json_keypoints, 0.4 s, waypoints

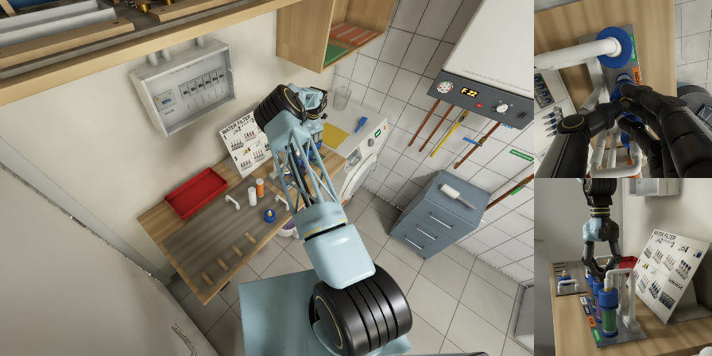R 884 -205 182, 0 -1 -100, -94 -35 0, 7, tips 0 -11 175, 30 5 177, 0 19 179, -30 3 177. Camera 14 189 1044, 61 -12 -78, -19 -98 0
{"arm": {"points": [883.5, -203.7, 301.7, 896.3, -200.0, 181.6, 870.9, -209.4, 181.7], "thumb": [0.0, -11.2, 175.3], "index": [30.3, 4.5, 176.6], "middle": [0.0, 19.1, 178.6], "ring": [-30.3, 2.7, 176.5]}}

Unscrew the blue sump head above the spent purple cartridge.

{"arm": {"points": [883.6, -202.7, 301.9, 891.3, -197.7, 181.8, 875.2, -209.7, 182.0], "thumb": [0.0, 9.2, 163.8], "index": [30.3, -4.2, 172.5], "middle": [0.0, 1.2, 172.6], "ring": [-30.3, -5.6, 172.7]}}
